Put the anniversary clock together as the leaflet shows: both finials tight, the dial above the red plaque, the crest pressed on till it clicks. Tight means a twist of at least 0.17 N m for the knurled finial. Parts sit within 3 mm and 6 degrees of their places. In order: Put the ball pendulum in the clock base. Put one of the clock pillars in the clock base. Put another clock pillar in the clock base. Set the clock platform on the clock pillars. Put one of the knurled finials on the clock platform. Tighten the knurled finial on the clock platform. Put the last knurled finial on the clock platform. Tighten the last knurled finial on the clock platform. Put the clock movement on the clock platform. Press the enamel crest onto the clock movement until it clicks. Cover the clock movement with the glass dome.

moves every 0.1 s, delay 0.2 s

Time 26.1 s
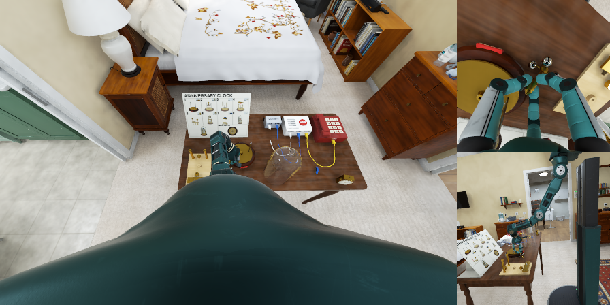C563 R496714346495599491400495505010t500488652i512507652m488507652e489631291 E497562

R497479495
R496480494
R496485494t500513493i486492492m516490490
R497490495t500515492i485491490m518489488
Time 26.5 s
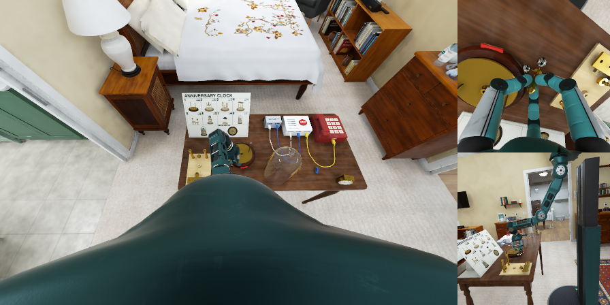C563 R495707344495599491400495505009t500488652i510506651m488507652e489633287 E497562

R498495497t500516491i483490489m520488486
R499496499m520488486
Rm520488487
R500499500m520488487
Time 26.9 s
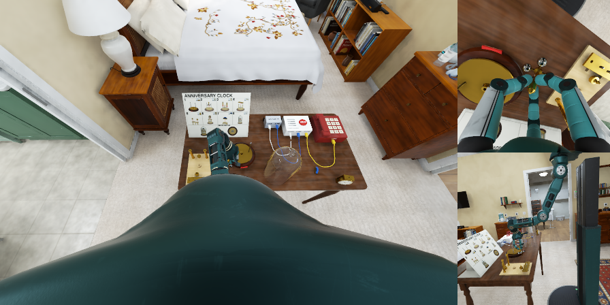C563 R494703343495599491400495505008t500488652i510506651m488507652e489635284 E497562

hold
hold
R500488500502496500500t500518489i481489487m522486484
R500475500504491499500t500519489i479488486m524485483
R500461499506487497500t500520488i479488485m524485482
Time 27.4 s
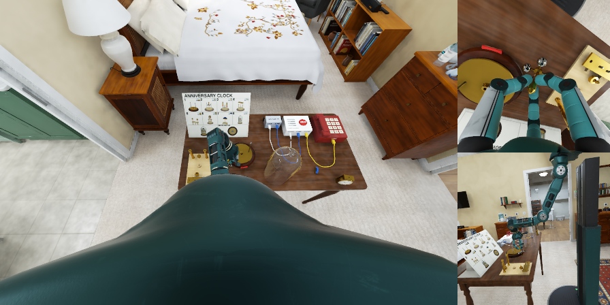C563 R494703343495599491400495505008t500488652i510506651m488507652e489635284 E497562

R501452500507484496500m524484482
R503450502508482497500m524484482
R507454504508482497500m524484482
R519463508508482497500m524484482
